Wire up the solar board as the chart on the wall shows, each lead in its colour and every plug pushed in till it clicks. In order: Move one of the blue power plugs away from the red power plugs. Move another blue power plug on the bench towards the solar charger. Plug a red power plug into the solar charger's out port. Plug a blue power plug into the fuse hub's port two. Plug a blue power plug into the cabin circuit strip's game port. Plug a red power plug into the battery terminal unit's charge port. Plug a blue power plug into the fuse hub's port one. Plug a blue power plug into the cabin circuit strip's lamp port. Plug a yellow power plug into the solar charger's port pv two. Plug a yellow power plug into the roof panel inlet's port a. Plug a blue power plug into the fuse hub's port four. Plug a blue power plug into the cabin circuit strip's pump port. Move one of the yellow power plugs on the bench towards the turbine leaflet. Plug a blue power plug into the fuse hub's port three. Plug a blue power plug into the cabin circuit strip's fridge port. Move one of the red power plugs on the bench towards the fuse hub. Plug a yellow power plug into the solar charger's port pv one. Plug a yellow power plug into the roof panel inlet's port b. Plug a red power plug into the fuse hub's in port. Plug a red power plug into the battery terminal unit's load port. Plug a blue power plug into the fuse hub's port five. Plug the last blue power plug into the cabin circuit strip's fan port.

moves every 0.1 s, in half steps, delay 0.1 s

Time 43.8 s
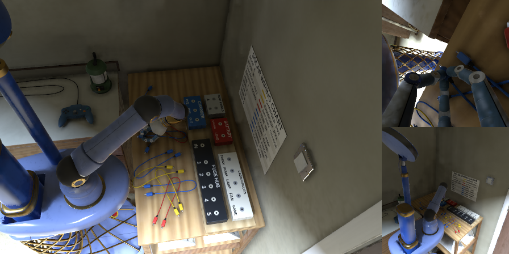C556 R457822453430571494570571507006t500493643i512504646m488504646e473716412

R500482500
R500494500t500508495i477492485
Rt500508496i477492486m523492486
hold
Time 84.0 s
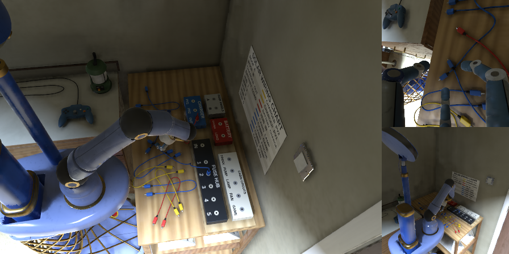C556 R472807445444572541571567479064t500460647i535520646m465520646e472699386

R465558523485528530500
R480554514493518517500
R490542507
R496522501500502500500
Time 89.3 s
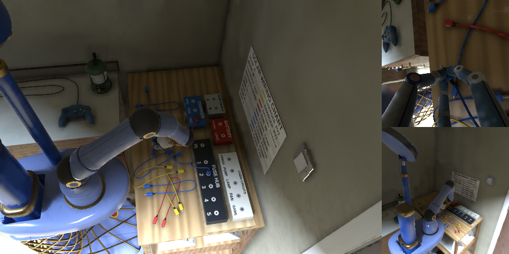C556 R472817445444572541558569457006t500493644i513504647m488503647e475703389

R500526500
R500540500i486496493m513497493
R500546500t500502499i487496494m512497494
R500530500
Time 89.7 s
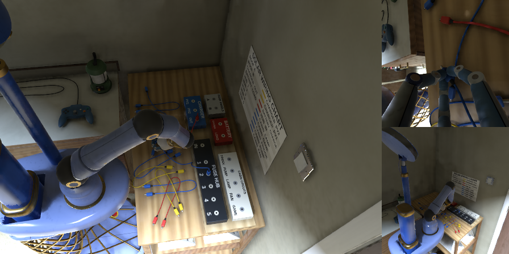C556 R472822445444572541558569457006t500493644i513504647m488503647e477707390

Rt500501499i488497494m512497495
hold
Rm511498495
Rt500502499m512497494
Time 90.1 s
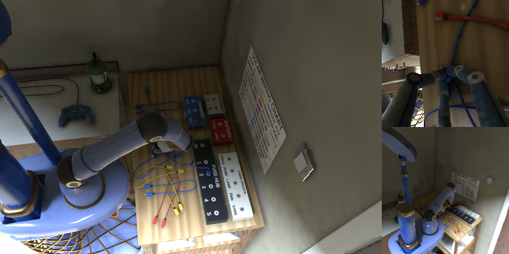C556 R472826445444572541558569457006t500493644i513504647m488503647e479710390

Ri490497495m510498495
Rt500501500i497499499m503499499
R500498500t500499500i501500500m499500500
Rt500498500i501501500m499501500
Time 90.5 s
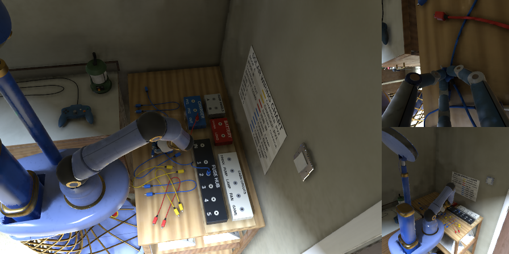C556 R472826445444572541558569457007t500493644i513504647m487503647e479710390

R500494500t500497500i501501500m499501500
R500474500t500497500i502501500m498502500
R499452498t500494501i504503500m495504500
R499444498t500487501i508507499m492507499
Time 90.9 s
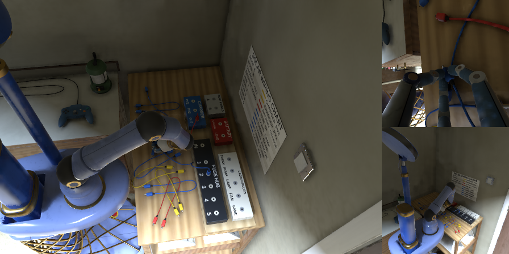C556 R472824446444572541558569457012t500490644i515505648m485504647e478708390

R500448500t500485502i509508499m491508499
R500468500
R500488500t500494501i503503500m497504500
hold
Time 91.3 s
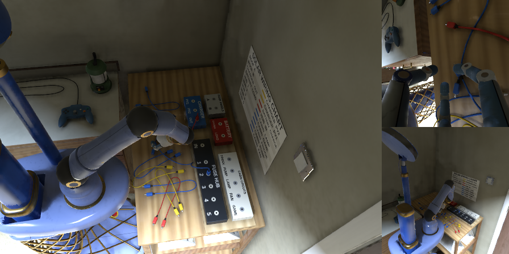C556 R472813445445572541558569457036t500475646i524512647m477512646e473701389

Ri500501500
R498498501t500497500i502502500m497502500
R498482501500502500500t500491500i507505500m492504500
R498468501501506502500t500488500i510506500m489506500
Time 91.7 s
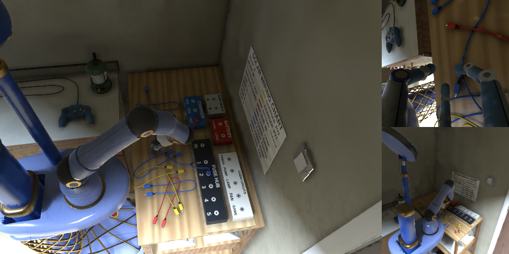C556 R472812446444572541558569457046t500469646i527515647m473515646e472700389

R495480503504518502500
R491504509505528504500i505503500
R493530505506530505500
R496550501503526505500
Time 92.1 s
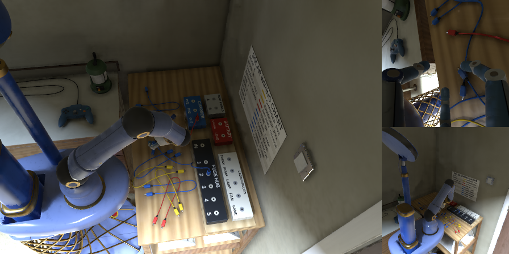C556 R470812447451569553548572450064t500460646i534520647m465520646e472699384

R497552500502514503500
R497540500
R497522500
hold
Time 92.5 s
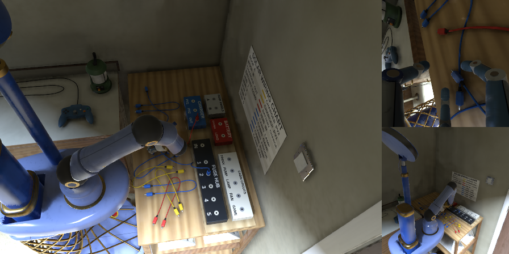C556 R470820447453568556544573448065t500460646i535520647m465520646e477704383

R500500500500502500500
hold
hold
R497502502498500497500t500502500i497498500m502499500
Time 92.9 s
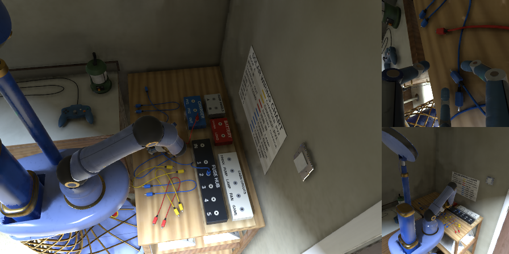C556 R470821447453568557543573447065t500460646i535520647m465520646e477705383

R495506503497502495500t500508500i492496500m507496500
R495508503495504496500t500512500i489494500m510494500
R497508502495504496500t500512500i489494500m510494500
R496506505495502496500t500512500i489494500m510494500
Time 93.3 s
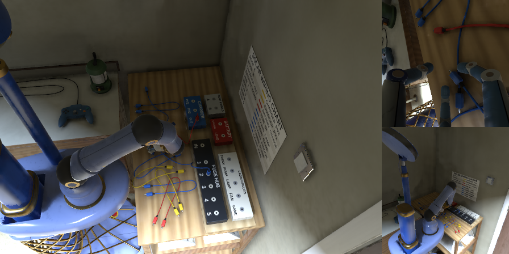C556 R469822448457571555544570444043t500471646i525515647m473515647e477704384

R496508505495502496500t500505500i495497500m509495500
R497512502t500505500i496497500m504498500
R498516501t500501500i498498499
R500514500t500505498i493496497m505498497
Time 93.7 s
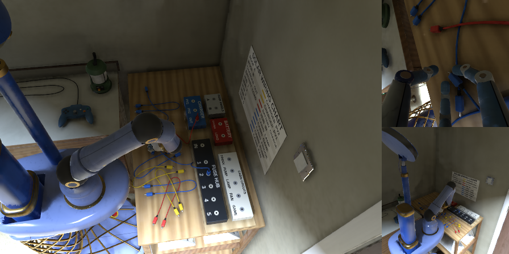C556 R469825449458573554545568442028t500478646i519511647m480511647e477705385

R500512500t500501500i499500500m502499500
Rt500502499i497498499m503498499
R500502500t500504499i495497498m506497498
Rt500499501i502501501m499500501
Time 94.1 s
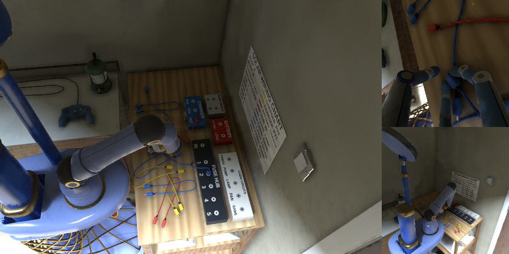C556 R469827449458573554545568442021t500481646i515509646m483510646e478707385

hold
Rm497502502
hold
hold
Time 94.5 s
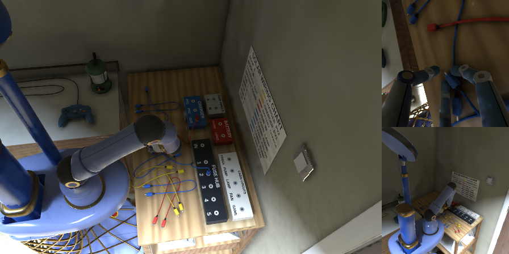C556 R469827449458573554545568442025t500479647i518510647m482510647e478707385

R500498500
R502498496
R504500492500502500500
R507500490
R509500489
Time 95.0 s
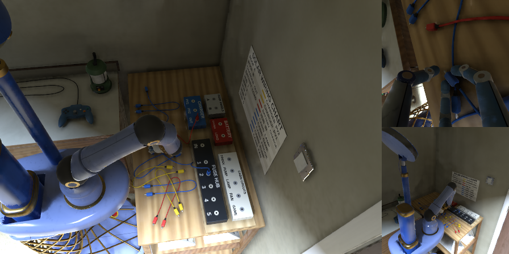C556 R469827448459573554544568442025t500479647i518510647m482510647e478707385

R507502490
hold
R502500499
hold
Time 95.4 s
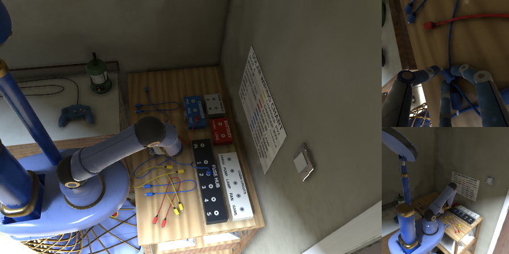C556 R471827446459573554544568442025t500479647i518510647m482510647e478707384

hold
hold
R500504500t500505500i495497500m505497500
R500508500
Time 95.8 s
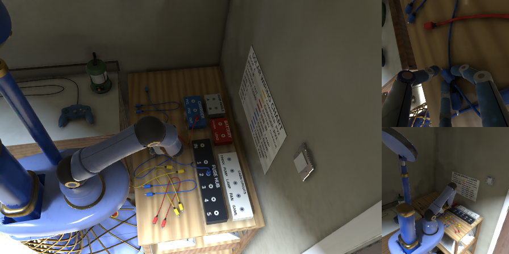C556 R471827446459573554544568442025t500479647i518510647m482510647e478707384

Rt500505500i495497500m505497500
Rt500505500i495497500m505497500
Rt500505500i499500500m501500500
R500498500t500504498i492497496m508497496
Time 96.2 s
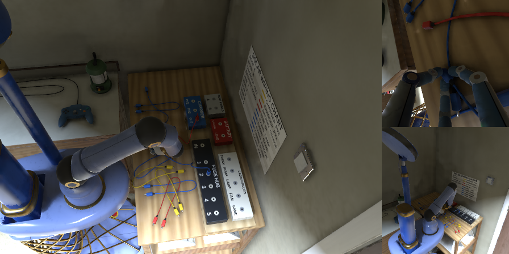C556 R471828446459573554544568442013t500487647i514507648m486506648e479708384

R503492498t500509494i485492490m516492490
R507482493t500511492i481490487m520490487
R512470489t500510495i481491489m519491489
R518462487t500509495i478492487m522491486
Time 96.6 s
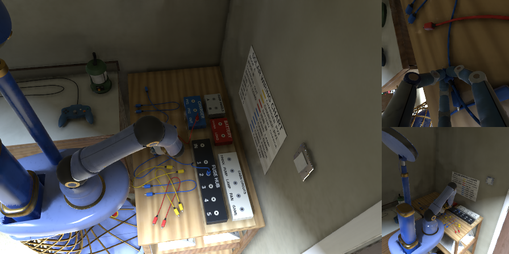C556 R472825445459573554544568442005t500493643i512503645m488504645e478706384

R519460489t500509495i476493485m524491484
R516462488t500506496i477494486m523493485
R510476493t500505497i477495486
R503492498t500504498i478496488m522495487
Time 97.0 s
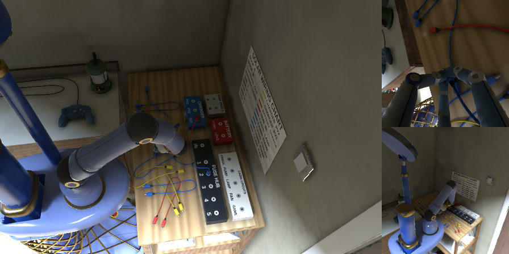C556 R476817442459573554544568442002t500495642i511502645m489502645e473700382

Ri478497488m522496487
Rm523496487
R503496498t500503498m523496487
R514484488500498497500i477498487
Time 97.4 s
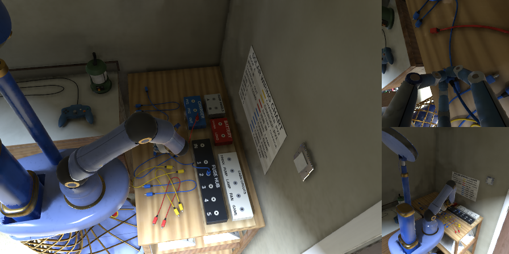C556 R476817442459573554544568442004t500495642i512502645m488502645e473699382

R527470476500498493500t500502499m523497487
R543456460498494487500
R557448445498490480500m524497487
R566446431498484472500t500502499
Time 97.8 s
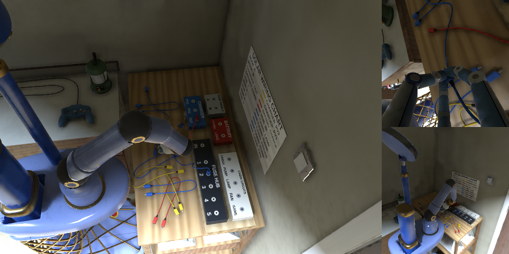C556 R483809436463577553551564443004t500495642i512502645m488503645e469695380

R573446424496480466500t500501499
R579452417494476460500t500501500i476498487
R581460413490474455500i476499487m524497486
R581466413489472454500
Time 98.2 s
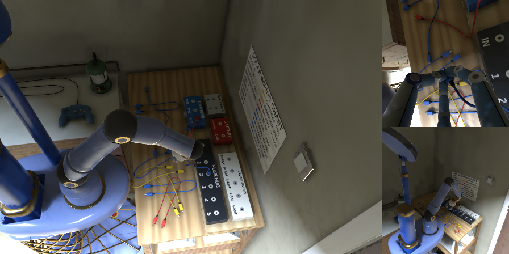C556 R502798416480588544578541453004t500494643i512503645m488503645e459686373

R582468415486470453500t500499500m525498486
R584474414482468454500
R588478416480466455500t500498501i477499488m524498487
R591480418479466453500t500506496i481493488m520493488
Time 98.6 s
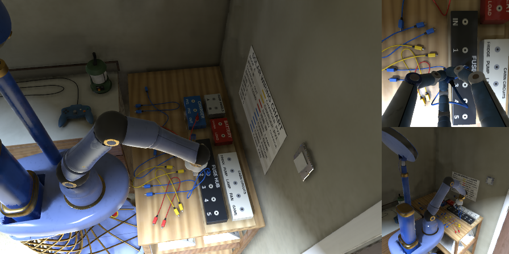C556 R519793399500594534594511469004t500494643i512503645m488503645e455684370

R594486421478468455500t500507496i480492488m520492488
R596492425476468459500
R598498428473470462500m522494487
R601508431475472464500i479494488
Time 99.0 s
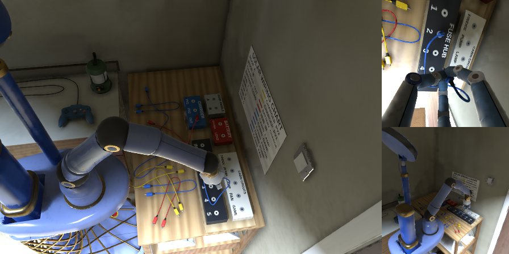C556 R540790382523595521597478494004t500495642i512501645m488501645e457685367

R599520432475476469500
R587540439479480473500i479495488
R567560450482484478500
R545570466487490485500
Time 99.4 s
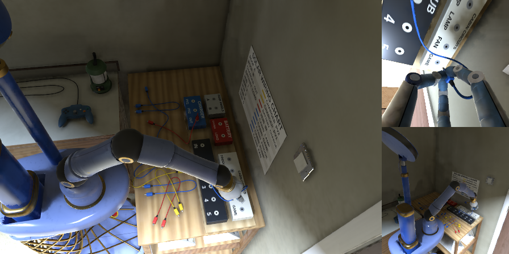C556 R561796368539591512590459516003t500495642i512502645m488502645e467693362

R526570482493494490500
R513560491
R504546495498500497500t500505497
R500526500m522495487
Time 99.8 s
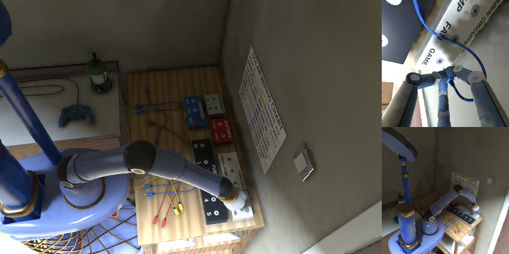C556 R566810363544589509587455522003t500495642i512502645m488502645e474702359

Ri479496488
hold
R498500501
Ri478496488
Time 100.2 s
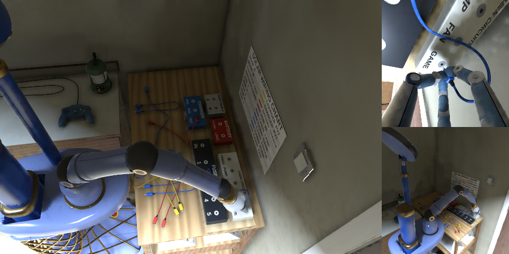C556 R566812364544589508587455522003t500495642i512502645m488502645e476703359

R500504500503500500500
R499508498506500501500m523495487
R500508500
R500508500
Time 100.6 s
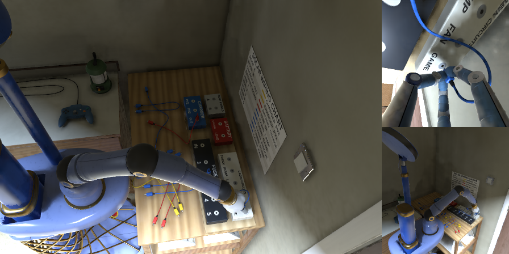C556 R566813364544589510587455521003t500495642i512502645m488502645e476704357

R500510500
R499510498
R500508500t500504498
R498510501i478496487
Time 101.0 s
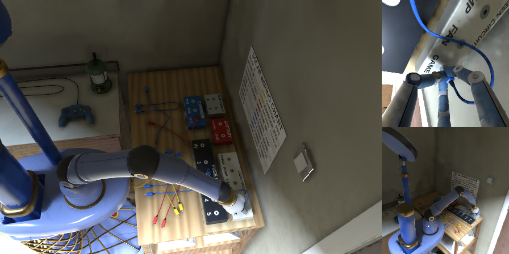C556 R566815364544589511587455521003t500495642i512502645m488502645e477705357

R498510501m523496487
R500512500
R500514500
R500516500i478496488
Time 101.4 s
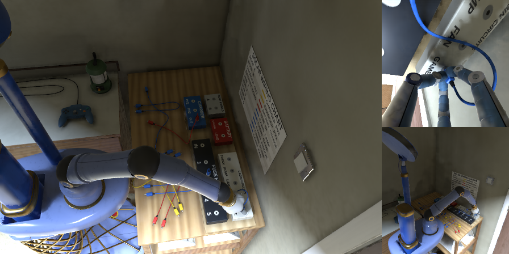C556 R566816363544589510587454521003t500496641i512502645m488503645e477706356

R500518503m523495487
R501518502i477496487
hold
R501514502501500502500
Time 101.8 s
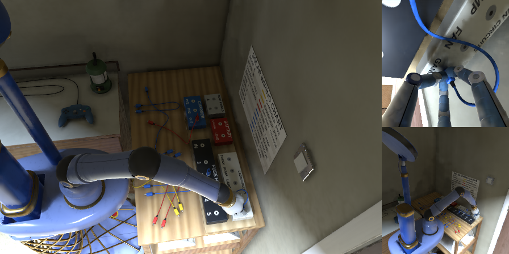C556 R566817364545589510586454521003t500496641i512503645m488503645e478707356

Rm523494486
hold
R503502500500500500500
Rt500502499
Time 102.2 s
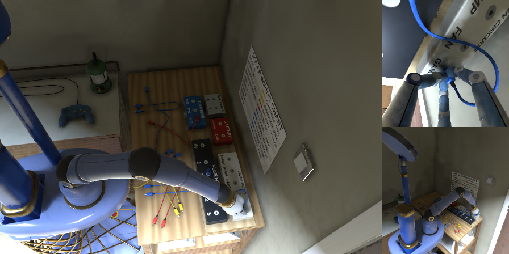C556 R566817364545589511586454520003t500496641i512503645m488503645e478707356

hold
R500502500m524495486
R500500500
Ri476496487
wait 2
R500502500i478494487m522493487
R500508500500502500500t500501500i489497495m511497495
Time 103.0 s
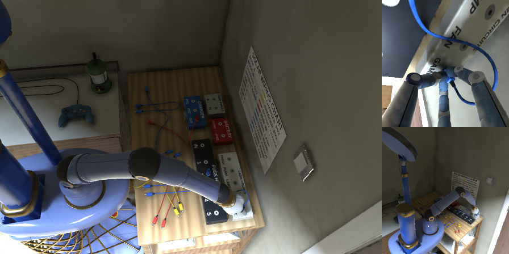C556 R566817364545589511586454520003t500496641i512503645m488503645e477707356

R498510501t500499500i499500500m501500500
R493492505500500503500i501501500m499501500
R490466510499498506500t500498500i501501500m499501500
R478434518497500520500t500497500i502501499m500501499
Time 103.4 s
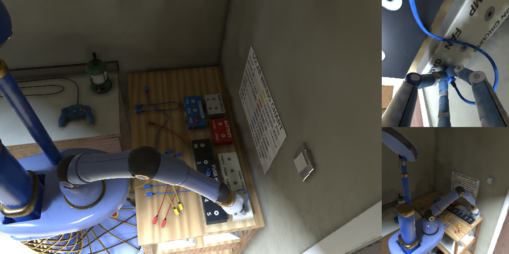C556 R565816364544589510587455520007t500495642i513503645m485504646e477706356

R465416527493502535500t500496500i503502500m500501499
R455410540489504547500t500487503i508506501m494506500
R444414549491508553500t500480504i512510502m488510501
R430434564494512541500t500477504i515512501m485512501
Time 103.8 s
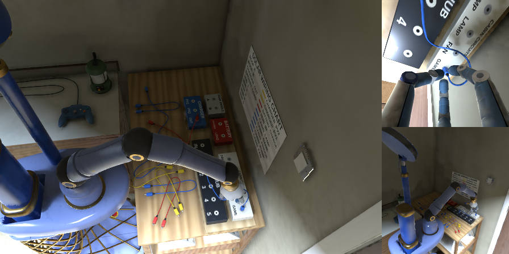C556 R554796372514599504597485519026t500482644i520509646m480509646e472698370

R422456580499512526500t500479502i515511501m485511501
R417478591502514520500t500486501
R419492594505514521500
R421502595508514521500
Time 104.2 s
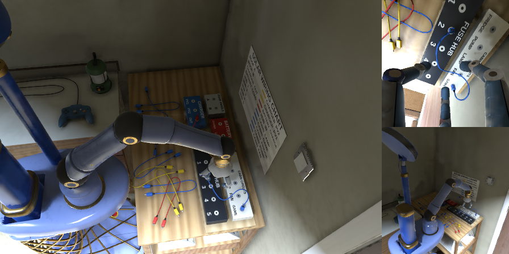C556 R536790391499600504600501509063t500461647i534519647m466520647e465691379

R421508595508516526500
R421512595508516529500
R423516596509516530500
R425520598509518533500
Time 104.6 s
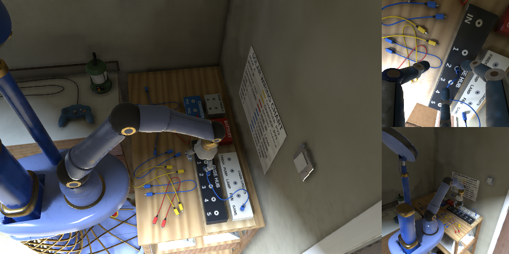C556 R521792409483598510599517499064t500460647i535520647m465520647e463690384

R425522598509518533500
R425524598507516534500
R423524596507516534500
R423526596507516534500
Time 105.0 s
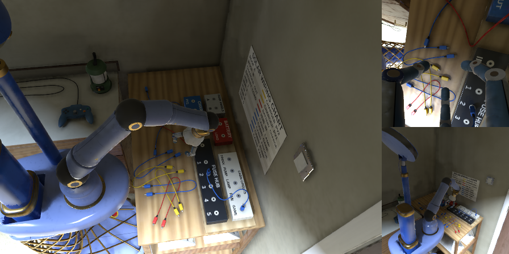C556 R504797430462591518591540488064t500460647i535520647m465520647e465694390

R423526596504514534500
R425526598504512534500
R426528596505512531500
R425530595504512529500
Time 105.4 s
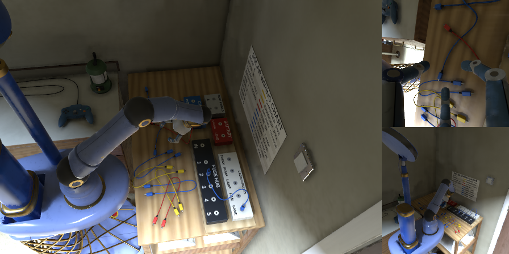C556 R485803453442577525575563481064t500460647i535520647m465520647e470703400

R425532595502510528500
R432538587503510525500
R438542576502508520500
R453546558502506516500
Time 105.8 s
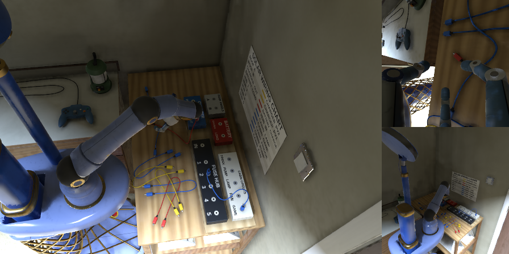C556 R470811472430565529561576477064t500460647i535520647m465520647e474714409

R466550541503504510500
R480546524502504506500
R488534511
R495520503
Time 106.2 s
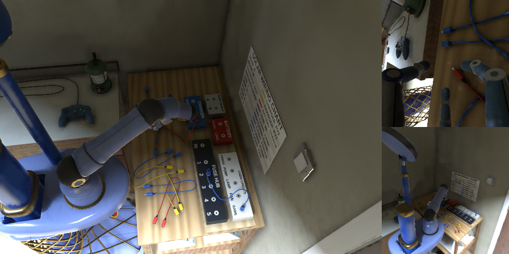C556 R465819478427561531556579476064t500460647i535520647m465520647e476721413

R498506501
hold
hold
R500504500498500494500t500503500i497498500m503498500
R502510499496502491500t500508500i492496500m507496500
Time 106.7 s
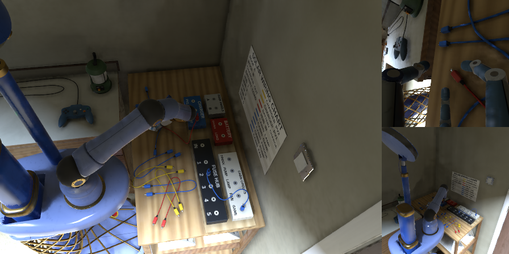C556 R464821478428561531556579476064t500460647i535520647m465520647e476723414

R502514499496502491500t500512500i489494500m511494500
R502516499496502491500t500512500i489494500m511494500
R500518500t500512500i489494500m511494500
R500518500498502497500t500503499i495497498m505497498
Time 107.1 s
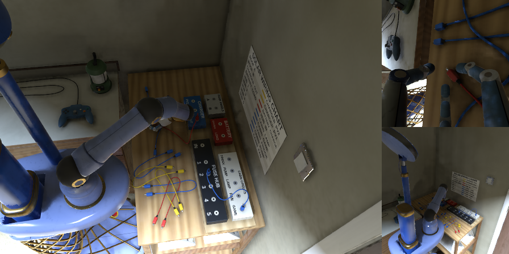C556 R465824478433567530562574473038t500473647i524514647m476514647e475722415

R500516500t500510496i487492494m513492494
R500512500500500497500t500501500i499499500m501499500
Rt500506499i493496498m507496498
Rt500510496i487493494m512493494
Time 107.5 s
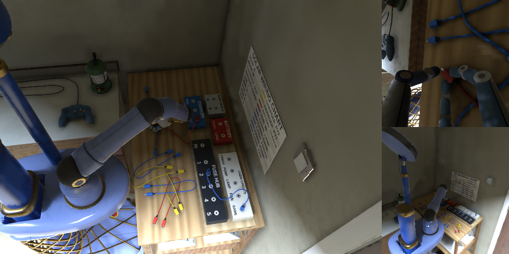C556 R465827478434568530562573472019t500481645i515508644m485508644e475723416

Rt500514494i483490491m517490491
Rt500495503i505504503m495504503
Ri507508504m494508504
Ri508510504m493509504
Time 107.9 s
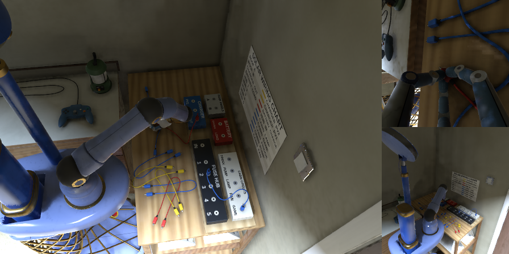C556 R465828478434569530563573472009t500490642i513503644m487504644e475723416

R500502500t500502501i502503501m498503501
R500504500t500505500
R500506500t500505500
Rt500505500m500501500
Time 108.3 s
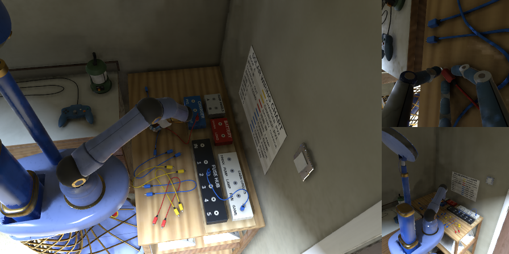C556 R465828478434569530563573472021t500484647i518510646m482510646e475723416

Rt500501499i498500499m502500499
Rt500507496i490495495m510496496
R497498500t500513493i481490490m519491491
R499488498t500517490i477487486m523488486
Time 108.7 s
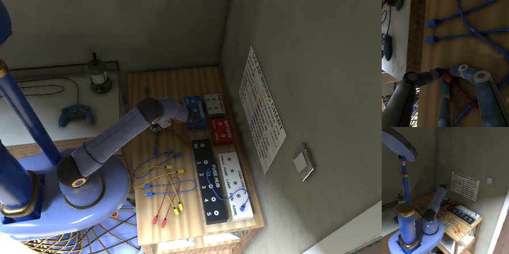C556 R465828478434569530563573472014t500488645i515508645m485508645e475724416

R500476500t500512493i479490487
R500466500
R500460500t500509495
R500458500i479492487
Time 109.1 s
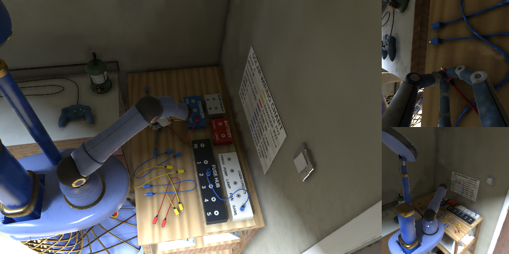C556 R465823478434569530563573472005t500495642i512504643m488505644e473718415

R500466500m521491487
Rm521492487
hold
R500500500
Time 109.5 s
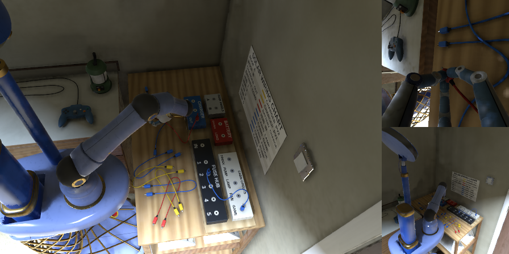C556 R465817478434569530563573472005t500495642i512505644m488505644e472715414

hold
hold
R513482498502498499500
R531464495505494494500
